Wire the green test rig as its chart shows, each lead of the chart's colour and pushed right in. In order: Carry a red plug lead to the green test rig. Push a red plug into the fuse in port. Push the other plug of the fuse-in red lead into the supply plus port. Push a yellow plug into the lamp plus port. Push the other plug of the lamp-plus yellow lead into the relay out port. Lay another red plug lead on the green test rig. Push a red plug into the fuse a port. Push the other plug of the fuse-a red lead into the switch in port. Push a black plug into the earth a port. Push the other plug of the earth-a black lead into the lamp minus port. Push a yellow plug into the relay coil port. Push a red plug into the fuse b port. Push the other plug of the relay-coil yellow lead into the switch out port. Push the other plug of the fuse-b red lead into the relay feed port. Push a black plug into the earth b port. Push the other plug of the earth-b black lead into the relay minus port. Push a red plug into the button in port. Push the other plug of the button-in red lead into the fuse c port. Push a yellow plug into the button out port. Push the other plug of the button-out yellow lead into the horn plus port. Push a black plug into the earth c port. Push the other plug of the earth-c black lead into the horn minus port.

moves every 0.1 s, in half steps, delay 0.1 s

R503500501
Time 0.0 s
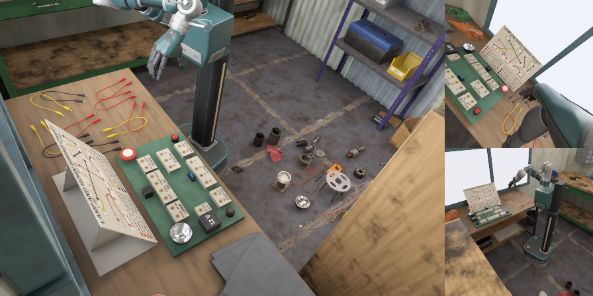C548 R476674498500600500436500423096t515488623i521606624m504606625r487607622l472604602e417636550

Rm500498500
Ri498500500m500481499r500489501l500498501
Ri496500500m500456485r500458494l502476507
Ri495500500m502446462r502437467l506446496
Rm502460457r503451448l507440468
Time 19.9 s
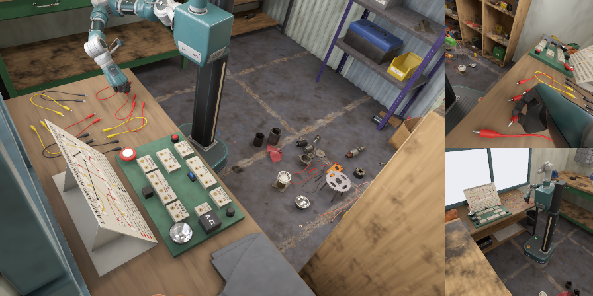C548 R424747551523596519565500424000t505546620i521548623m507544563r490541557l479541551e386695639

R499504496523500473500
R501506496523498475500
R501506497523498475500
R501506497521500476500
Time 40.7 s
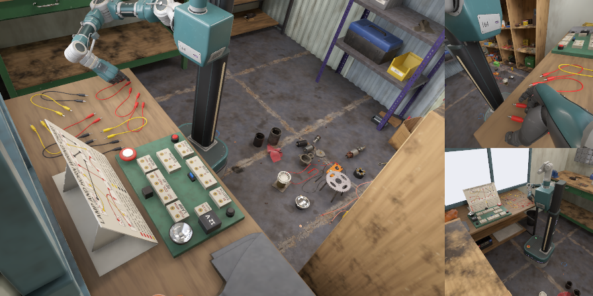C548 R414742572535574557582505443042t515507625i515585626m506544574r490540567l478539559e386697636

Rt500510500i500490500
Rt500510500i500488500
Rt500509500i500487500
Rt500509500i500493500
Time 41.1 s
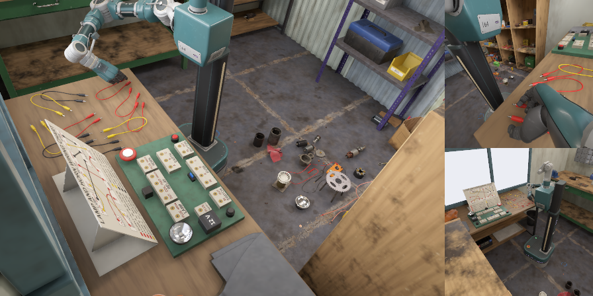C548 R414742572535574557582505443025t515518625i515572626m506544574r490540567l478539559e386697636

Rt500510500i500494500
Rt501503499i501493498m500500499r500500499
Rt500501500i500497500m500499500
Rt500501500i500499500
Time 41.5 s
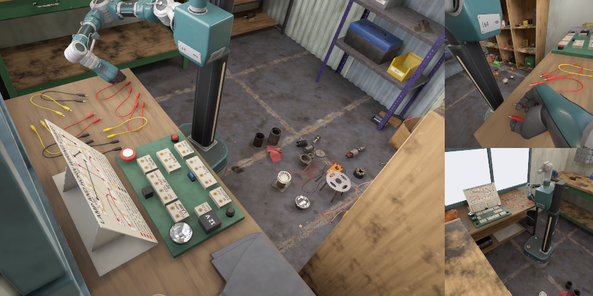C548 R414742572535574557582505443011t515527624i516563625m506544574r490540566l478539559e386697636

Rt500506499i500497499m500500499r500500499
Rt500503500i500501500m499500500r500500501
Rr500500501
Rm500500501
hold
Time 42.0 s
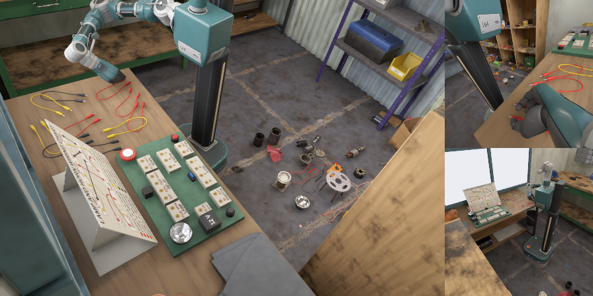C548 R414742572535574557582505443009t515530624i516564625m506543574r490540566l478539559e386697636

R503508501
R505520502499500498500
R505524502
R505522502499500498500
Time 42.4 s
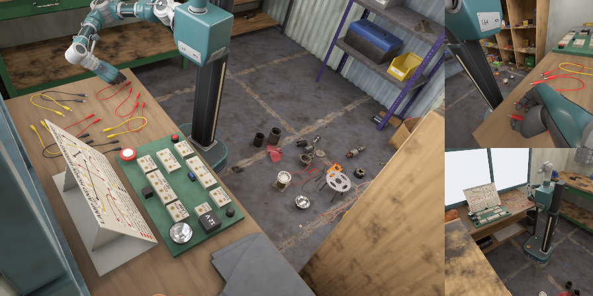C548 R414744572536574557582504443009t515529625i516564626m506544574r490540566l478539559e386698636

R504514501497500499500
hold
hold
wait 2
R502500499
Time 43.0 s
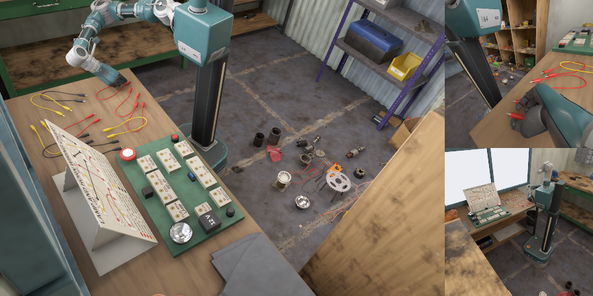C548 R414747572536574556582503443009t515529625i516564626m506544574r490540566l478539559e386699636

R502502499
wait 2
R504500501
R504502501
R503502501
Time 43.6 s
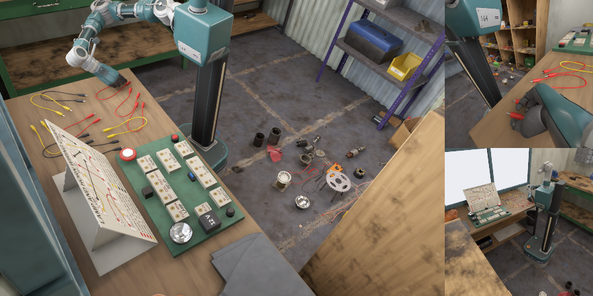C548 R415747572536574556582503443009t515529625i516564626m506544574r490540566l478539559e386699636

hold
R503498501
Ri499500500
hold
R502500499
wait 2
R501500502t500506500i501495500
hold
Rt500505500i501494500
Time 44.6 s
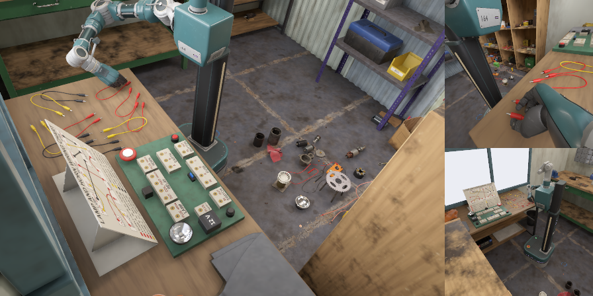C548 R415747572536574556582503443008t515531625i515563626m506544574r490540566l478539559e386699636

Rt500505500i500494500
Rt499505500i500494500
Rt500503499i500496499m500500499r500500499
Rt500505498i501496498m500500497r500500497l501500498
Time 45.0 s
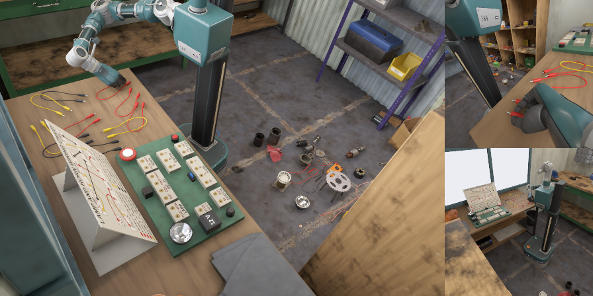C548 R414747572536574556582503443000t515535625i516558627m506544574r490540566l478539559e386699636

hold
Rm500500497r500500497l501501498
Rm500500497l500501498
hold
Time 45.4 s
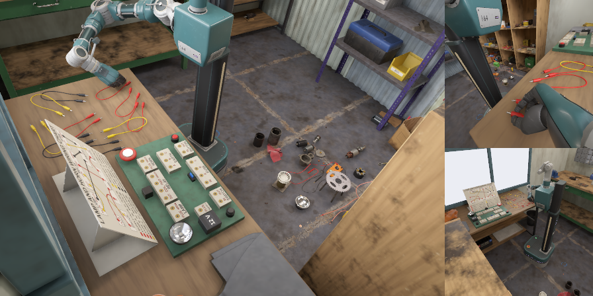C548 R414747572536574556582503443000t515536625i516558626m506544570r490540563l479540556e386699636

Rt500504499m500500498r500501498
hold
R505498502500502500500
R508498506500504500500
R510498509500504500500
R510498509500504500500
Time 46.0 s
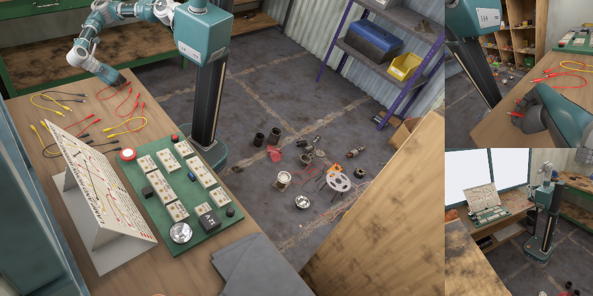C548 R415747573537574556581503442000t515536625i516558626m506544569r490541561l479540556e386699637

R507498508500506500500
R508500510501506502500
R510500509501506502500
R511498509500506500500
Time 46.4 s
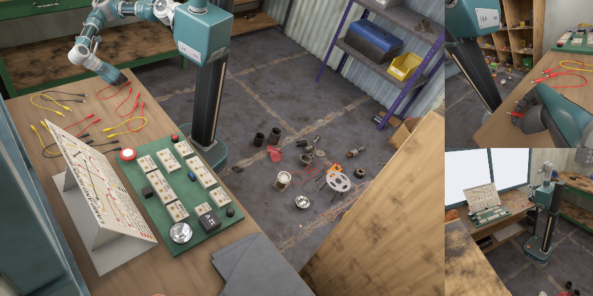C548 R417747575539574554579504439000t515536625i516558626m506544569r490541561l479540556e387697641

R510498509500506500500
R510498509500506500500
R510498509500504500500
R510498509500504500500
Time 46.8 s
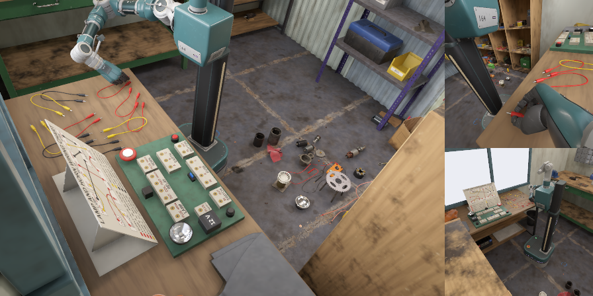C548 R418747577541574553576504435000t515536625i516558626m506544569r490541561l479540556e388695644

R510500509500504500500
hold
hold
hold
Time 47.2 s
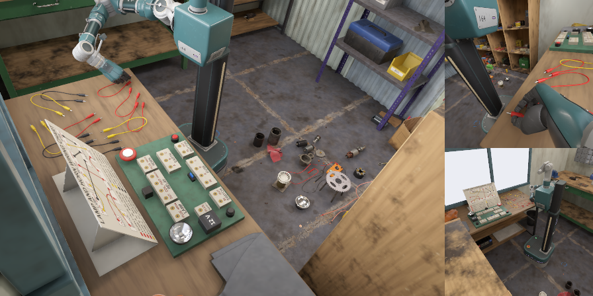C548 R419747578542574552575504434000t515536625i516558626m506544569r490541561l479540556e389694645

R502498499
hold
R503496501
R503496501
R503496501
R503496501
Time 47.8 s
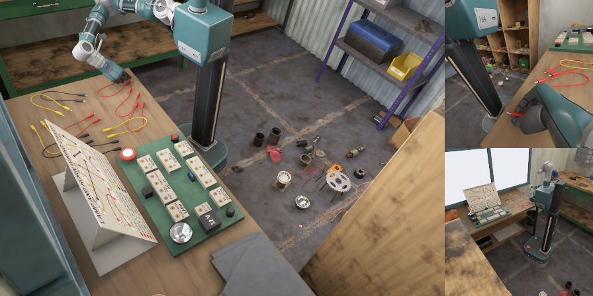C548 R419746578542574552575503434000t515536625i516558626m506544569r490541561l479540556e389693645

R502494499t501504499l500500499
R502492499
R502488499
R502486499
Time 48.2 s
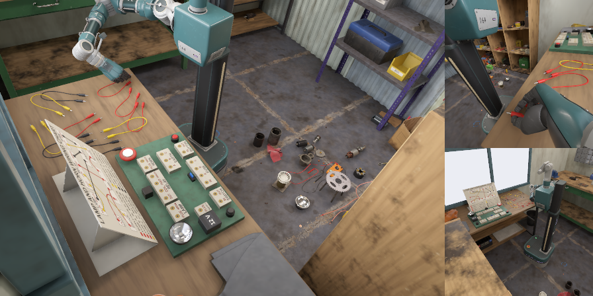C548 R419746578542574552575503434000t515536625i516558626m506544569r490541561l479540555e389693645

R502484499
R504484501
R504484501
R502484499
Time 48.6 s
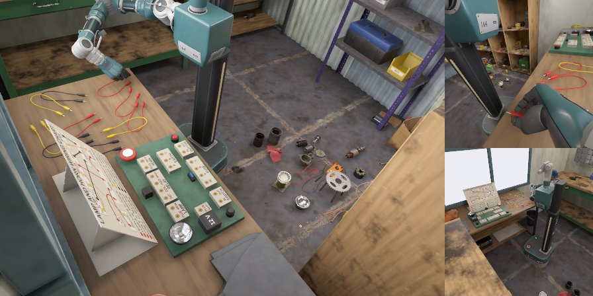C548 R419743578542574552575504434000t515536625i516558626m506544569r490541561l479540555e389692646

R502486499
R502490499
R502494499
hold
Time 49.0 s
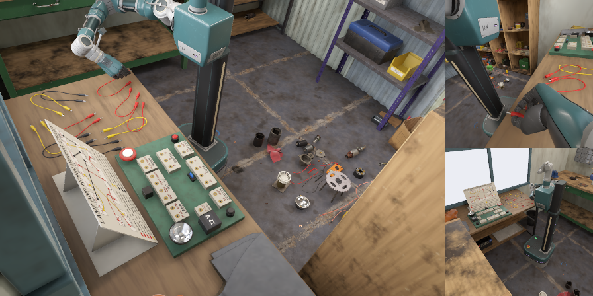C548 R419740578542574552575503434000t515536625i516558626m506544569r490541561l479540555e389692646

hold
hold
hold
R501490497499502503500
R501478496495502504500
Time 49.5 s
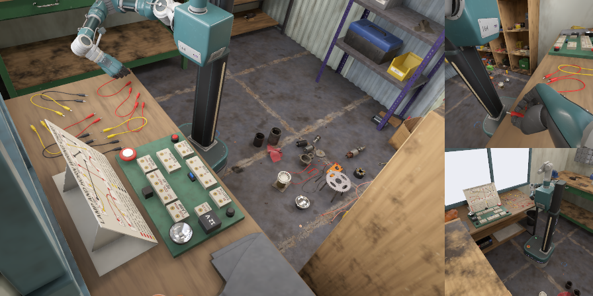C548 R419740578542574552575503434000t515536625i516558626m506544569r490541561l479540555e388691646

R499464490490502508500
R497452484486504509500
R495442480483504512500
R494438481483504512500
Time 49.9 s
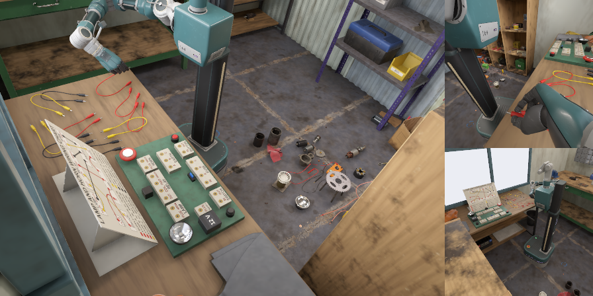C548 R418730575538581544573502432000t515536625i516558626m506544569r490541561l479540555e389687648

R495440479483504512500
R496442476481504513500
R497446478481504517500
R495450480480506522500
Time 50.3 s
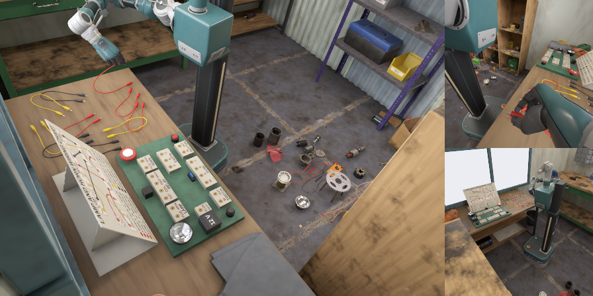C548 R416719570531590531571500430000t515536625i516557626m506544569r490541561l479540555e389684649

R493452479479506524500
R490454476479504524500
R489456474479504524500t500504499i500496499
R488460472479504524500
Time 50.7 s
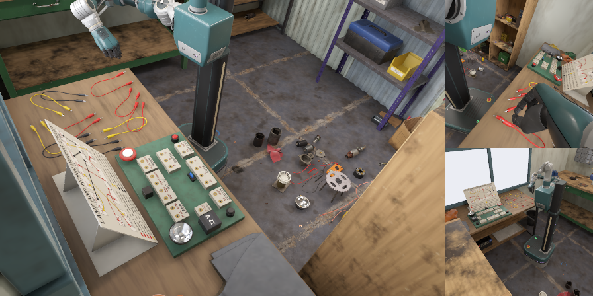C548 R413711565517597518569502427000t516539624i517554625m506544568r490541561l479540555e389682651

R503500501502500499500t499499501i499501501m500500506r500499505l500499505
Rt499502501i500498501
Rt499503500
Rt500502499
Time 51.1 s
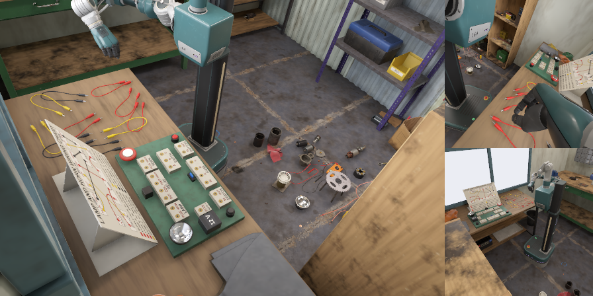C548 R413710564516597517568502427000t515540625i516554626m506544574r490540565l478539559e389681650

Rt501506498i501493498m500500498r500500499l501500499
Rm500500497r500500498l501500498
R508502497500496500500t501503499i501497499
R513504494502492499500t500497500i499505500m500500501r499500500l500501500
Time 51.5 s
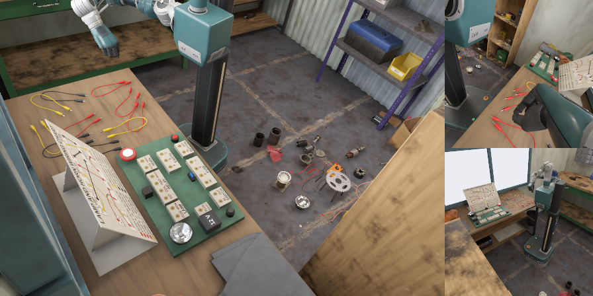C548 R413710564516597517568502427000t515540624i517551626m506544572r490540564l479539558e389681650

R521506488506484498500t500491500i498514501m500500502r500500502l500500501
R528508482510478499500t500490500i498513500m500500502r500500502l500500502
R533514478514472497500
R532520476515470495500m500500501
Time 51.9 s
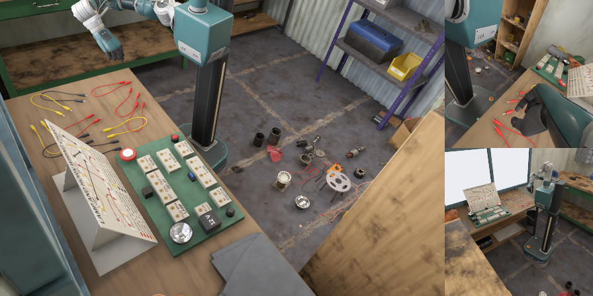C548 R417711562514596524577504436006t515531624i515562626m506544574r490540566l479539559e386686643

R529526480515468495500t500499500
R527532480514468497500
R528536482514468497500
R526538483513468495500
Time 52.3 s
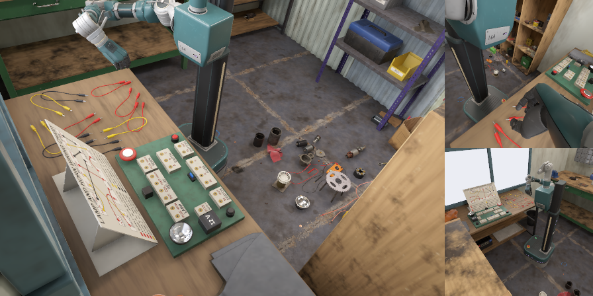C548 R422717558510592537589507456009t515529624i515564625m506544575r490540566l479539560e382694626

R525542485515468495500
R523546488516468497500
R520548489514468497500e504520444
R518550490513468495500e503508448
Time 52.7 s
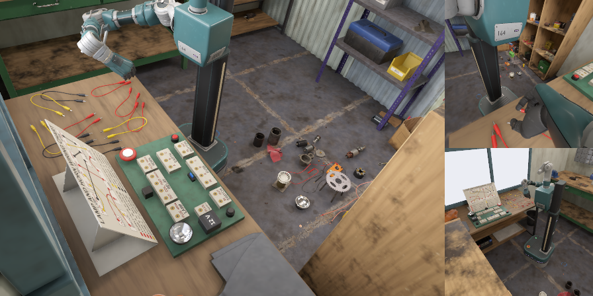C548 R427728555503587549598508481009t515529624i515564625m506544575r490540566l479539560e383702609

R514550491513468495500e502502451
R511552494514468497500e504502450
R508554499510474499500e504500463
R505554502508482497500e502496476
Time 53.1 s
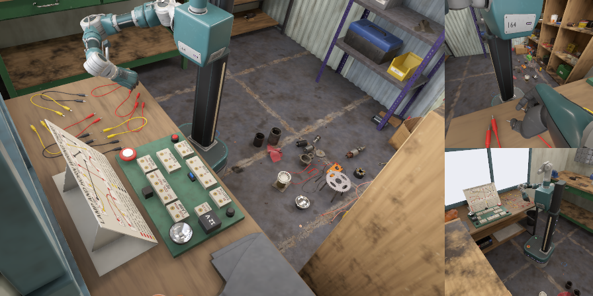C548 R428738554493582557600506503009t515529624i515564625m506544575r490540566l479539560e383703599

R503548503504490499500e501496489
R501538502
R502522499e498498501
hold
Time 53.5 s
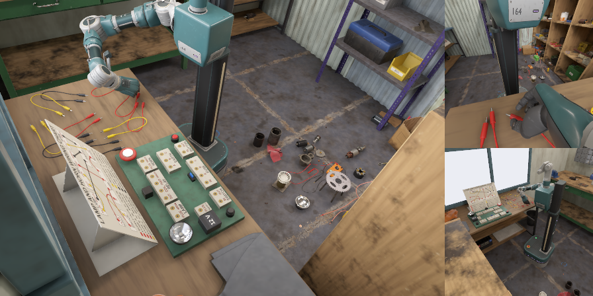C548 R428746555491581558600505508009t515529624i515564625m506544575r490540566l479539560e384703598

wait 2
R503500501
hold
R502502499
hold
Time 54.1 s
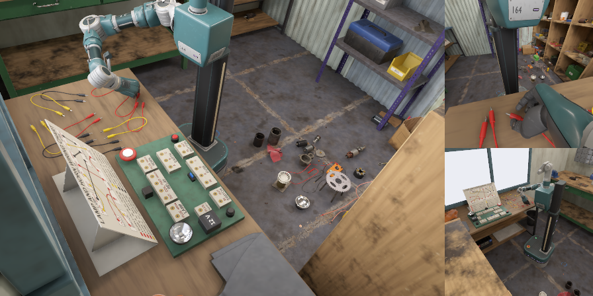C548 R428747555491581558600505508009t515529624i515564625m506544575r490540566l479539560e383702598

R504502501
R503502501
hold
hold
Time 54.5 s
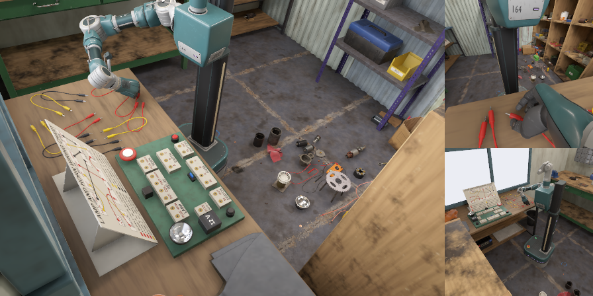C548 R428747555491581558600505508009t515529624i515564625m506544575r490540566l479539560e383702598

R502500499
hold
Ri500501500
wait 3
Rt500505500i500496500
hold
Rt500505500i500495500
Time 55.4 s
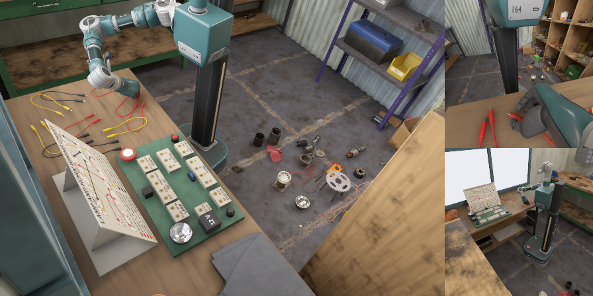C548 R428747555491581558600505508007t515531624i515563626m506544575r490540566l479539560e383702598

Rt500505500i500495500
Rt500505500i501495500
Rt500501500
Rt501504498i501495498m500500499r500500499l500500499
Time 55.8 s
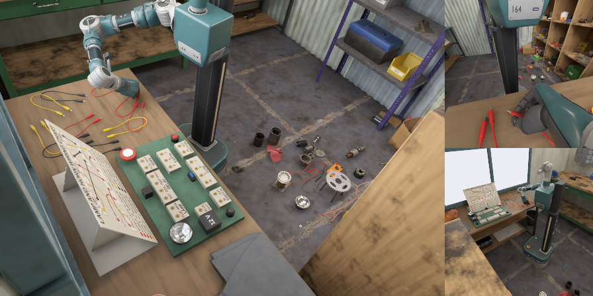C548 R428747555491581558600505508001t515535625i516559626m506544574r490540566l479539560e383702598

Rm500500497r500500498l500500498
Rt500507498i500495498r500500497l500500497
Rm500500497r500500497
Ri501495499m500500497l500501498
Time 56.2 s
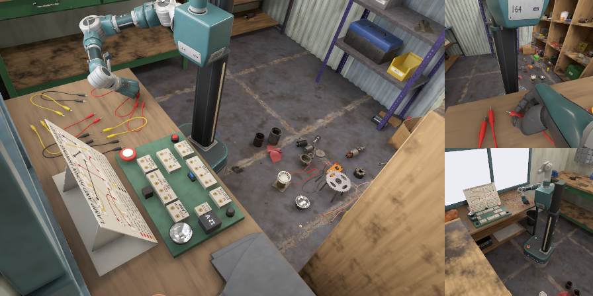C548 R428747555491581558600505508000t515536624i516557625m506544572r490540563l479539557e383702598

hold
Rm500500498r500501498l500501499
R503498501500502500500
R501498504500506500500
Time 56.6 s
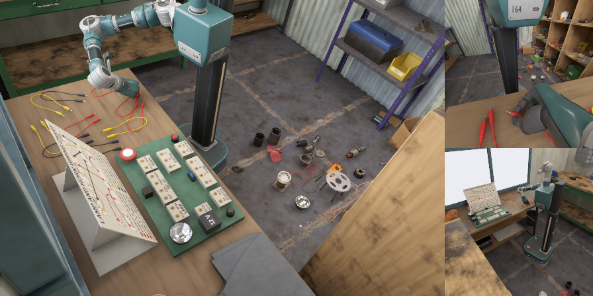C548 R428747555491581558600505508000t515536624i516558626m507544569r490540562l478540556e383702598

R500500506500512500500
R501500508500520500500
R500500513500528500500t502505499
R501500515500532500500
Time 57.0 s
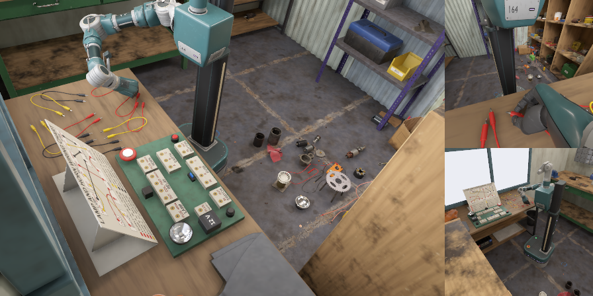C548 R428747556498581559600505497000t514536624i516558626m507544569r490541561l478540555e383702604

R501500516501532502500
R506498517500532500500
R508498518500532500500
R508500518500534500500
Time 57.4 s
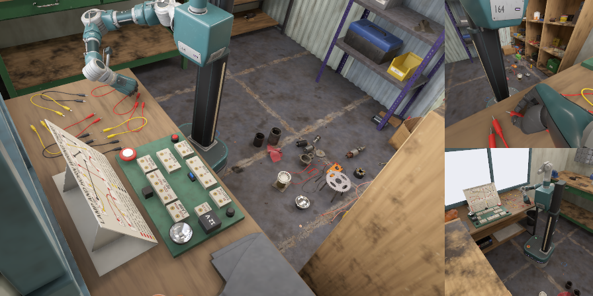C548 R429747559511581558597505474000t515536625i516558626m507544569r490541561l478540555e382701614

R510500518500534500500
R512500517500532500500
R515500518500532500500
R515500520500530500500
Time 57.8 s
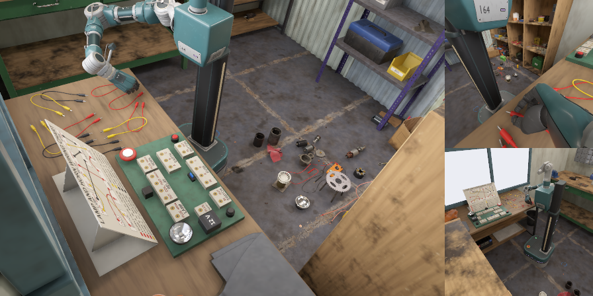C548 R431747562523581554589505455000t515536625i516558626m507544569r490541561l478540555e383699623

R517500524500530500500
R519500525500530500500
R521500525500528500500
R520500523500526500500
